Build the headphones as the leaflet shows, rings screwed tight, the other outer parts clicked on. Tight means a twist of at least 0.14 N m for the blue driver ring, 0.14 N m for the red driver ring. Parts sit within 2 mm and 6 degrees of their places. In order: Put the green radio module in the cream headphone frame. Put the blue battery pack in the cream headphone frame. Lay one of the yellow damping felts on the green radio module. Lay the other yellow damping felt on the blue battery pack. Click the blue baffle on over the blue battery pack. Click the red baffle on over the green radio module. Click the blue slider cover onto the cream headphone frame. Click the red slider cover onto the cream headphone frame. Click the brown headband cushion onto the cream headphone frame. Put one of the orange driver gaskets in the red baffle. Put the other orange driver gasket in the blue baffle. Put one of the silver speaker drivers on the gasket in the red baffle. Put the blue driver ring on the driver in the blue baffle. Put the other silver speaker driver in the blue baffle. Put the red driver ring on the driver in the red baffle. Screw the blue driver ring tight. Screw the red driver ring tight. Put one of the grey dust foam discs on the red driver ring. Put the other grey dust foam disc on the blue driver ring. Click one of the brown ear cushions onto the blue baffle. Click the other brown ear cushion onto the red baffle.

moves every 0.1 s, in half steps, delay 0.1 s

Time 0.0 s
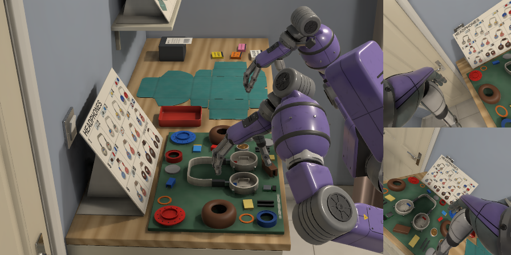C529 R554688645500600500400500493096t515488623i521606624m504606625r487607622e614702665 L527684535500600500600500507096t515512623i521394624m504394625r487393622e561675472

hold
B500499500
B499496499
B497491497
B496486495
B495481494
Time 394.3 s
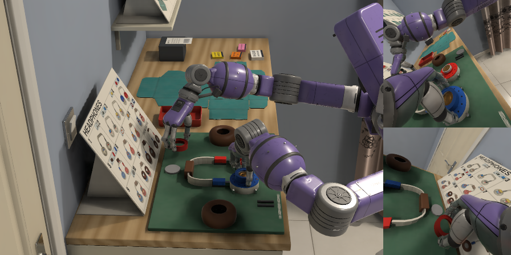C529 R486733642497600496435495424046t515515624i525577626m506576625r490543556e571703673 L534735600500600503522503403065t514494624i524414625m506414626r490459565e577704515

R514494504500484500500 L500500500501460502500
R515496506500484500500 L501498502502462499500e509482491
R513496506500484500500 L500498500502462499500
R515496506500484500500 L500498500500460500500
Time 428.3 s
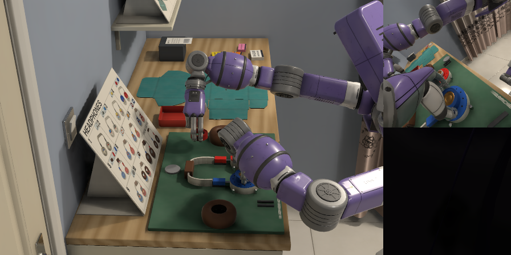C529 R501728648500600496488496401047t515515624i524577625m506576625r490543556e571694668 L534735600500600504482504402047t518485624i523422625m505423625r490457556e573706522

hold
hold
L502500499499502498500
hold
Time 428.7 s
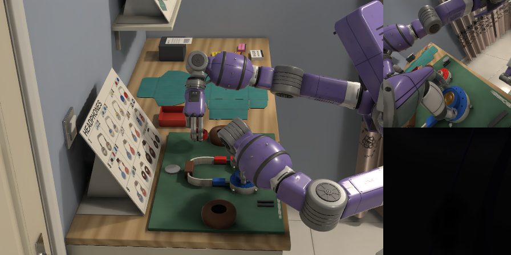C529 R501728648500600496488496401047t515515624i524577625m506576625r490543556e571694668 L534735600500600504481504402047t517485625i523422625m505423625r490457556e573706522

hold
Lt497484497
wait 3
L502500499500502500500
hold
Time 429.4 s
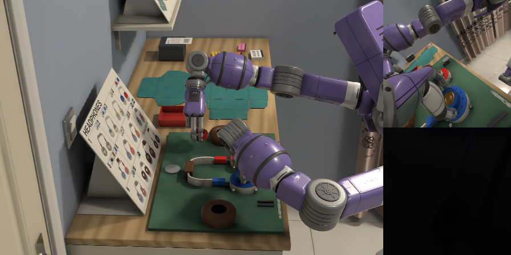C529 R501728648500600496488496401047t515515624i524577625m506576625r490543556e571694668 L534735600500600504481504402047t516485624i523422625m505423625r490457556e573706522

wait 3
L502500499500504500500t496484497m501507499
L502500499500506500500
L502500499500506500500
L502500499500506500500
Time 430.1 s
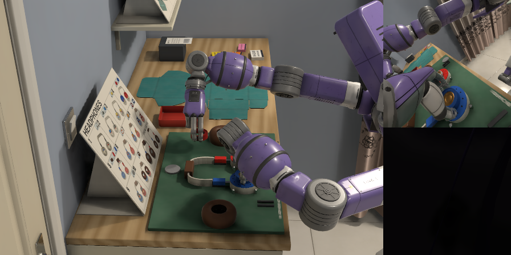C529 R501728648500600496488496401047t515515624i524577625m506576625r490543556e571694668 L534735600500600504479504402047t516485624i523422625m505423626r490457556e573706523

hold
hold
hold
Lt498492499i500504499m501504499
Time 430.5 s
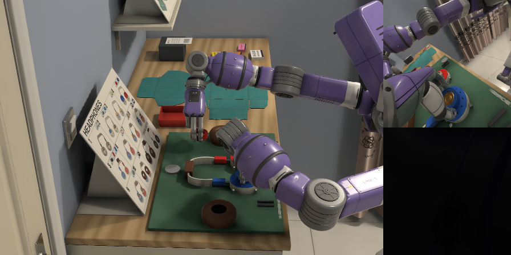C529 R501728648500600496488496401047t515515624i524577625m506576625r490543556e571694668 L534735600500600504477504403047t515485624i523422625m506423626r490457556e572706523

Lt501500500i499500500m500501500
Lt500501500i500499500m500499500
Lt500501500i500498500m500498500
Lt500502500i500498500m500498500
Lt500502500i500497500m500497500
Lt500508500i500492500m500492500r500502504
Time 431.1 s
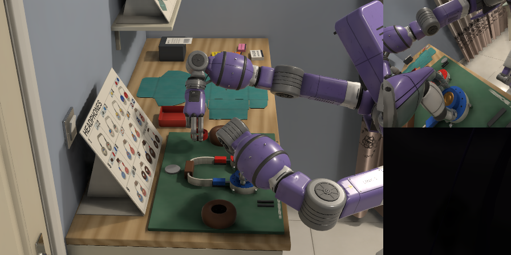C529 R501728648500600496488496401047t515515624i524577625m506576625r490543556e571694668 L534735600500600504477504403053t515487624i523420625m505420626r490457556e572706523

Lt500512500i500487500m500487499r500501505
Lt500516500i500484500m501484499r500501505
Lt500517499i500483499m501483499r500501505
Lt500514499i500487499m501486500r500501505
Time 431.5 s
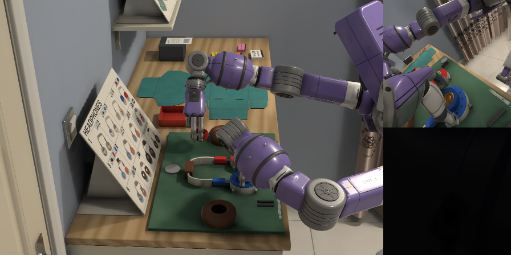C529 R501728648500600496488496401047t515515624i524577625m506576625r490543556e571694668 L534735600500600504476504403082t515502625i523404626m506405625r490458561e572706523

Lr500501504
hold
hold
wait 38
R501500497e500508513 L500494500
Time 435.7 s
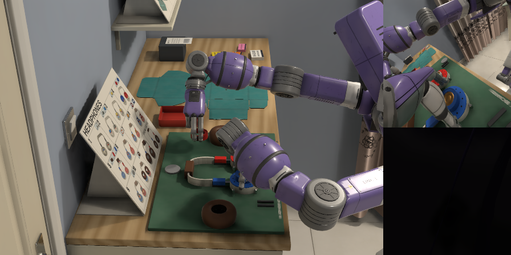C529 R501728648500600496488496401047t515515624i524577625m506576625r490543556e571694668 L534735600500600504476504403096t515512623i523396625m507394625r490459566e572706523

R505500496 L502484499
R511500494 L502474499
R515500495500498500500 L500468500
R516500492 L498468494500496500500
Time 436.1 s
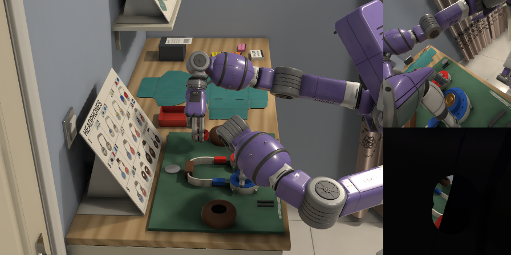C529 R502728647500600496488496401047t515515624i524577625m506576625r490543556e572699674 L534732600500600504476504403096t515512623i523396625m507394625r490459566e572705523

R518500490500498500500 L494476489500490500500
R519500487500498500500 L492486484500484500500e509486484
R521498487502496499500 L489492480500482500500
R521498487 L487496479498480501500
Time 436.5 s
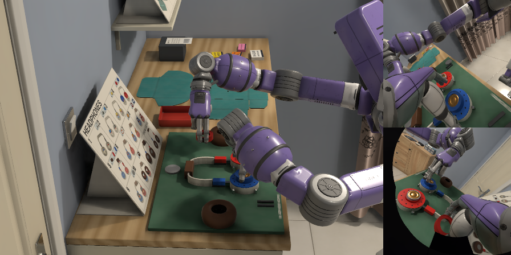C529 R506728645499600497490497401047t515515624i524577625m506576625r490543556e573704681 L533727598500600504483504402096t515512623i523396625m507394625r490459566e573702522

R523500488 L486498477500478500500
R525500487500496500500 L486498477500478500500
R525502487500494500500 L487498475500476500500
R525500487500494500500 L487498473500476500500
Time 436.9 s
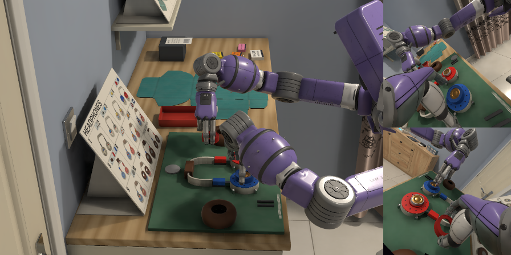C529 R511728643499600498492498400047t515515624i524577625m506576625r490543556e575707685 L530726594500600504498504400096t515512623i523396625m507394625r490459566e576701518

R527502487501494497500 L486500471500474500500
R525500487501492497500 L485500473500474500500
R523500488500490500500 L485498475500474500500
R523500488500490500500 L485496473500474500500
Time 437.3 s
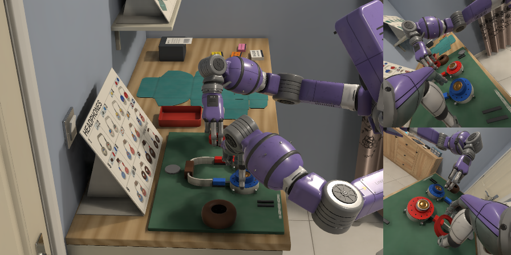C529 R516728640500600499496499400047t515515624i524577625m506576625r490543556e576710687 L528726588499600504516504401096t515512623i523396625m507394625r490459566e579701513

R523500486500490500500 L486498471498474501500e518490479
R523500486500490500500 L486498471498474501500
R523502486502490499500 L486498471500472500500
R523502488501490497500 L486500471500472500500
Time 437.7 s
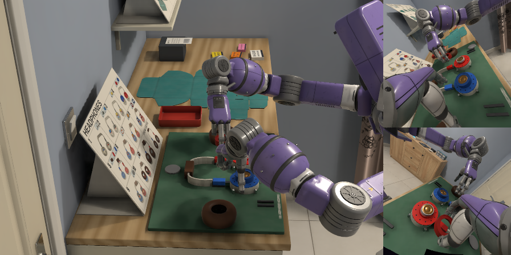C529 R521728637500600499504499400047t515515624i524577625m506576625r490543556e576712688 L524726582498600503534503406096t515512623i523396625m507394625r490459566e582700509

R523502488499490498500 L487504473500474500500
R521500489500490500500 L487506475500474500500
R521500489500490500500 L488506477500474500500
R521500489502490499500 L487504475500474500500
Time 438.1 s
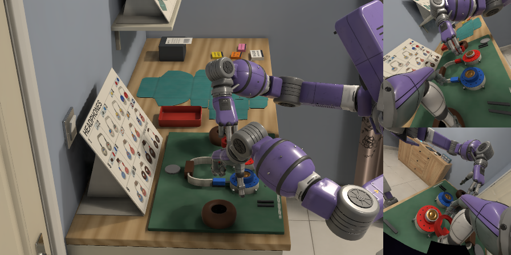C529 R526728635500600499511499401047t515515624i524577625m506576625r490543556e577713689 L522726577498600503552503415096t515512623i523396625m507394625r490459566e585699506

R520502491502490499500 L487506475500474500500
R520502491500492500500 L489508479500476500500
R520502489499492498500 L490506478500478500500
R520500489499492498500e500504500 L489504479500478500500e510492492
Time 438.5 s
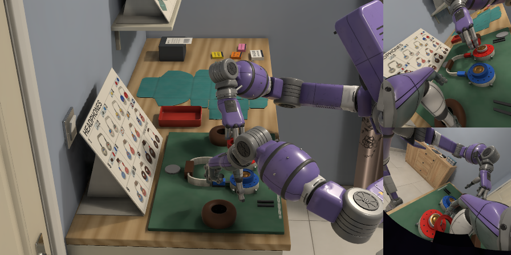C529 R530729633500600500518500402047t515515624i524577625m506576625r490543556e577714689 L519728572498600502567503426096t515512623i523396625m507394625r490459566e588700504

R518500490500492500500 L489504480498478501500
R516502490500492500500 L490504482498480501500
R514506491500494500500 L490504484500482500500
R512508492500494500500 L490504482500484500500
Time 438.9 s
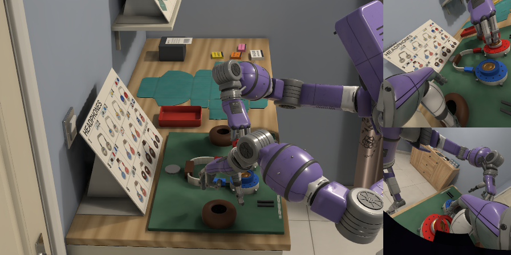C529 R534729631500600500523500403047t515515624i524577625m506576625r490543556e577715689 L517728568497600501577503437096t515512623i523396625m507394625r490459566e589699502

R507510496500496500500 L492504484500486500500
R505510496500496500500 L494502487500488500500
R503512497500496500500 L497502491500488500500
L497502492
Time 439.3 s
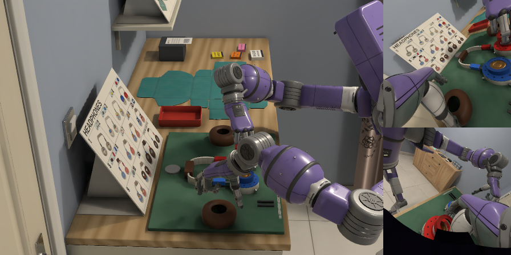C529 R535731629500600500526500404047t515515624i524577625m506576625r490543556e577717689 L515729564497600502584503445096t515512623i523396625m507394625r490459566e590699501

R502504499 L499502496500496500500
hold
hold
hold
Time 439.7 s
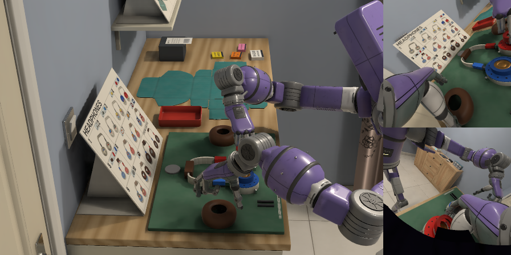C529 R536732629500600500528500404047t515515624i524577625m506576625r490543556e577718689 L515729563497600501586503449096t515512623i523396625m507394625r490459566e590699501

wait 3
R500502500500498500500
hold
R500502500500496500500
hold
R498502501500496500500
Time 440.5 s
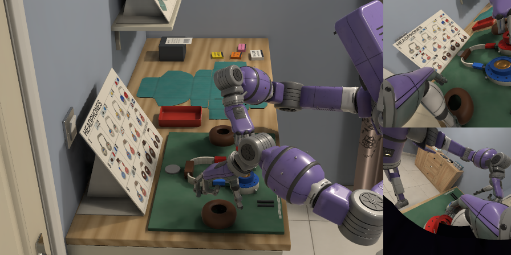C529 R536732629500600500529500404047t515515624i524577625m506576625r490543556e577718689 L515729563497600501586503449096t515512623i523396625m507394625r490459566e590699501

R499502503499496498500
R499502503499496498500
R499502503500496500500
hold
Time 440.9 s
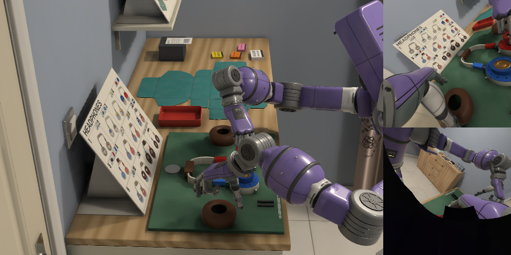C529 R536732629501600500532499405047t515515624i524577625m506576625r490543556e577718688 L515729563497600501586503449096t515512623i523396625m507394625r490459566e590699501

R500504500500498500500
R500506500500498500500
R500508500
R500506500
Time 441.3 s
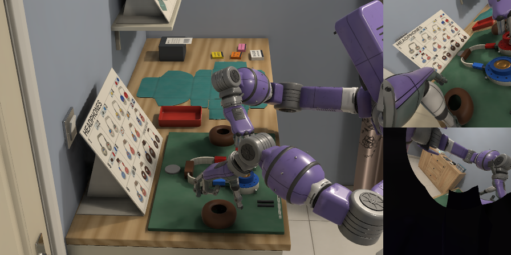C529 R536733630501600500533500406047t515515624i524577625m506576625r490543556e577718688 L515729563497600501586503449096t515512623i523396625m507394625r490459566e590699501

R500504500
R500502500
hold
hold
